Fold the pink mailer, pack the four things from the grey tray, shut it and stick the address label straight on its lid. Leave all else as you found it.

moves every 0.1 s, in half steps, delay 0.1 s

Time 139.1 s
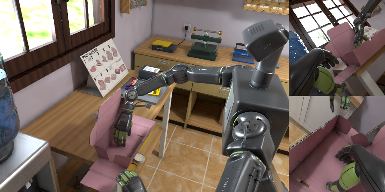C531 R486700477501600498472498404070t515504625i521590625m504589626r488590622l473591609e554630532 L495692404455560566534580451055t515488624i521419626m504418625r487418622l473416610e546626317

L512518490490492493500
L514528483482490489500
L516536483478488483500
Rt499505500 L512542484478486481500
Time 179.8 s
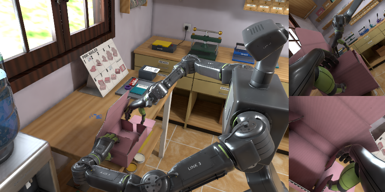C531 R496683495495600496405496531064t515509624i521589625m504587625r488588621l473590609e569623550 L476683441525570566474571434056t515488624i521418625m504418625r487418622l473416610e519648366

Rt500501500
Ri500497500
Rt500499500m500501500 Lm500501501
R511514501
R512514499i500498500
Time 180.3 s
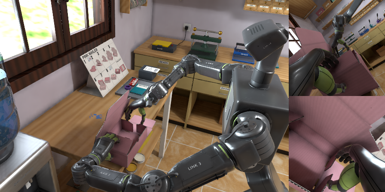C531 R496683495495600496405497531063t515509624i521588625m504586625r488588621l473589609e569623550 L476683441525570566474571434056t515488624i521418625m504418626r487418622l473416610e519648366

hold
hold
hold
Rt500497500 L503502503496500501500
L504504505492500502500m500500499
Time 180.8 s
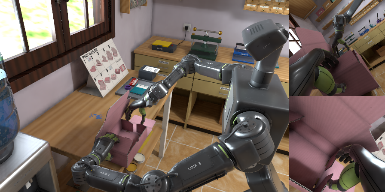C531 R497683494495600496405497531062t515511624i521589625m504586625r488588621l473589609e569623550 L476683441525571566474571434056t515488624i521418625m504418626r487418622l473416610e519648366

L504504507488500503500
L505506509487502506500
L505510509487502506500m501500500
L504512507487502506500
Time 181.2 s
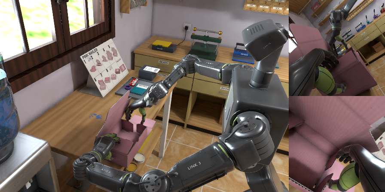C531 R497683494496600496405497531061t515511624i521588625m504586625r488588621l473589609e569623550 L476685442523576560472565429056t515488624i521418625m504418625r487418622l473416610e519647365

L502512506489502505500
L502514506490500503500
L503514503492500502500
L502510501
